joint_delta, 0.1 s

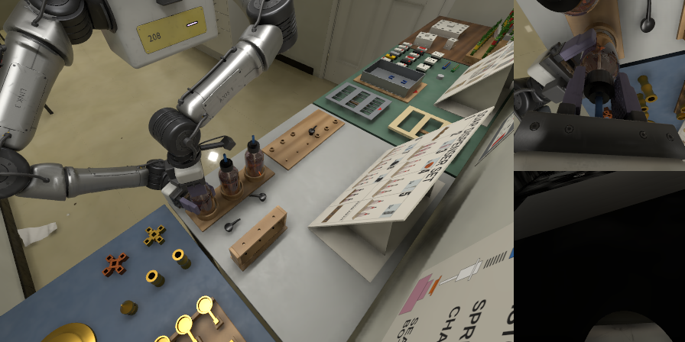R joints 51 53 -116 115 -66 -75 -54, 429 -217 68, 97 25 1, -25 97 0, 56. L joints 87 -18 -108 70 93 -73 -28, 430 -216 138, 0 1 -100, 90 -44 0, 35. Torso joints 379. Base. Camera 789 -329 608, -47 41 -78, 69 73 -3

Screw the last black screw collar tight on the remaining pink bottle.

R497496499492498500505490 L493502501502489504226466 T505 B500500500
